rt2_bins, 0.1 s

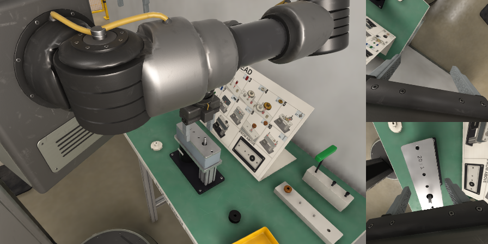R 391 -209 1004, 0 1 -100, 92 -40 0, 76. L 582 188 1257, 0 0 -100, 0 100 0, 110. Base. Camera -92 -473 1554, 61 41 -68, 55 -83 0

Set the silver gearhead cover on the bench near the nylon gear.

0 128 128 125 128 128 128 93 128 128 128 128 128 128 0 128 128 128
